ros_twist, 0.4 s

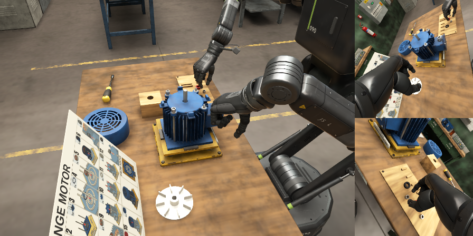R 402 -222 53, 0 0 -100, 88 47 0, 12, tips 15 28 124, 16 66 125, 7 43 74, -10 41 66, -21 39 60. L 494 282 243, 0 0 -100, -57 82 0, 22, tips 15 -21 124, 15 -72 125, 6 -44 74, -10 -40 66, -21 -39 59. Base. Camera 720 756 702, -15 -76 -64, -98 20 -1

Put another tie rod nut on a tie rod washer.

right_twist: {linear: {x: 0.002, y: 0.007, z: -0.063}, angular: {x: 0.00, y: 0.00, z: -0.01}}
right_gripper: {position: 0.011}
right_thumb: {thumb_x: 0.000, thumb_y: 0.000, thumb_z: 0.000}
right_index: {index_x: 0.000, index_y: 0.000, index_z: 0.000}
right_middle: {middle_x: 0.000, middle_y: 0.000, middle_z: 0.000}
right_ring: {ring_x: 0.000, ring_y: 0.000, ring_z: 0.000}
right_little: {little_x: 0.000, little_y: 0.000, little_z: 0.000}
left_twist: {linear: {x: 0.001, y: 0.000, z: 0.000}, angular: {x: 0.00, y: 0.00, z: 0.00}}
left_gripper: {position: 0.022}
left_thumb: {thumb_x: 0.000, thumb_y: 0.000, thumb_z: 0.000}
left_index: {index_x: 0.000, index_y: 0.000, index_z: 0.000}
left_middle: {middle_x: 0.000, middle_y: 0.000, middle_z: 0.000}
left_ring: {ring_x: 0.000, ring_y: 0.000, ring_z: 0.000}
left_little: {little_x: 0.000, little_y: 0.000, little_z: 0.000}
cmd_vel: {linear: {x: 0.000, y: 0.000}, angular: {z: 0.000}}
